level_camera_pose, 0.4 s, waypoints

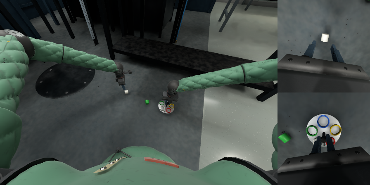R 237 759 473, 0 100 0, 99 0 -17, 17. L -130 728 635, 13 99 1, 9 0 -100, 50. Base. Head 0 52. Camera 827, 0 79 61, 100 0 0
R559690368500600500599500483017 L467682409513599501509500400050 B500500500 E500500

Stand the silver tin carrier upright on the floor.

R559693368499600500599501483001
